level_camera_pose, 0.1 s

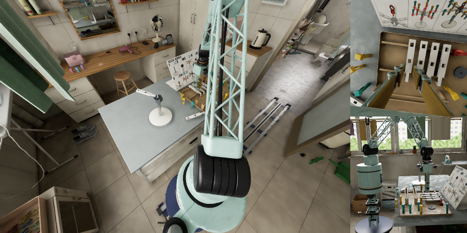R 221 725 924, 0 100 0, 78 0 62, 33. Base. Camera 1643, 0 79 61, 100 0 0
R555681481500600500578500562033 B500500500

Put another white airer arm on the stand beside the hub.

R555685481500600500578500562033
